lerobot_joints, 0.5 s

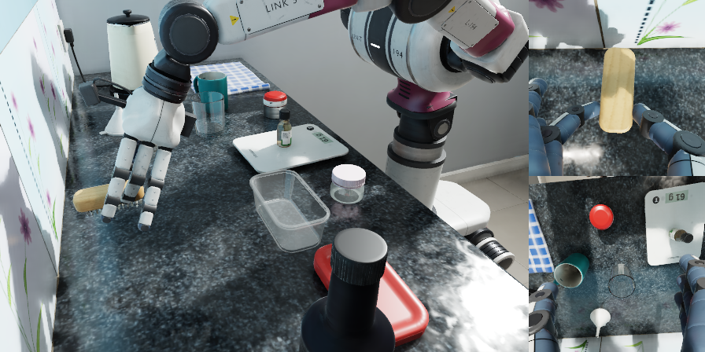R joints 168 15 49 91 -29 -84 -42, 497 -85 1180, 0 0 -100, 0 100 0, 126, tips 0 -75 145, 23 74 147, 0 74 147, -23 74 147. L joints 135 16 22 51 -30 -48 92, 829 300 1018, 46 -3 -89, -9 -100 -1, 31, tips 0 24 145, 23 -80 144, 0 -24 146, -23 -87 142. Torso joints 145. Camera 816 830 1330, -30 -80 -52, -94 35 -1
{"right_j1.pos": 168.2, "right_j2.pos": 15.3, "right_j3.pos": 49.4, "right_j4.pos": 90.6, "right_j5.pos": -28.9, "right_j6.pos": -83.9, "right_j7.pos": -42.3, "right_grip.pos": 100, "right_thumb_x.pos": 0.0, "right_thumb_y.pos": -75.3, "right_thumb_z.pos": 145.1, "right_index_x.pos": 23.0, "right_index_y.pos": 73.7, "right_index_z.pos": 146.7, "right_middle_x.pos": 0.0, "right_middle_y.pos": 73.6, "right_middle_z.pos": 146.7, "right_ring_x.pos": -23.0, "right_ring_y.pos": 73.6, "right_ring_z.pos": 146.7, "left_j1.pos": 135.4, "left_j2.pos": 16.3, "left_j3.pos": 22.4, "left_j4.pos": 50.8, "left_j5.pos": -30.1, "left_j6.pos": -48.3, "left_j7.pos": 92.0, "left_grip.pos": 24, "left_thumb_x.pos": 0.0, "left_thumb_y.pos": 24.5, "left_thumb_z.pos": 144.7, "left_index_x.pos": 23.0, "left_index_y.pos": -79.7, "left_index_z.pos": 144.2, "left_middle_x.pos": 0.0, "left_middle_y.pos": -23.9, "left_middle_z.pos": 146.1, "left_ring_x.pos": -23.0, "left_ring_y.pos": -86.7, "left_ring_z.pos": 141.6, "t1.pos": 145.2}

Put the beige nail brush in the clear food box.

{"right_j1.pos": 168.2, "right_j2.pos": 15.3, "right_j3.pos": 49.4, "right_j4.pos": 90.7, "right_j5.pos": -28.9, "right_j6.pos": -83.9, "right_j7.pos": -42.3, "right_grip.pos": 100, "right_thumb_x.pos": 0.0, "right_thumb_y.pos": -75.3, "right_thumb_z.pos": 145.1, "right_index_x.pos": 23.0, "right_index_y.pos": 73.6, "right_index_z.pos": 146.8, "right_middle_x.pos": 0.0, "right_middle_y.pos": 73.6, "right_middle_z.pos": 146.8, "right_ring_x.pos": -23.0, "right_ring_y.pos": 73.6, "right_ring_z.pos": 146.8, "left_j1.pos": 144.2, "left_j2.pos": 26.8, "left_j3.pos": 26.9, "left_j4.pos": 65.4, "left_j5.pos": -33.7, "left_j6.pos": -55.5, "left_j7.pos": 63.2, "left_grip.pos": 13, "left_thumb_x.pos": 0.0, "left_thumb_y.pos": 13.8, "left_thumb_z.pos": 140.9, "left_index_x.pos": 23.0, "left_index_y.pos": -78.4, "left_index_z.pos": 144.6, "left_middle_x.pos": 0.0, "left_middle_y.pos": -8.7, "left_middle_z.pos": 141.5, "left_ring_x.pos": -23.0, "left_ring_y.pos": -89.2, "left_ring_z.pos": 140.1, "t1.pos": 145.3}
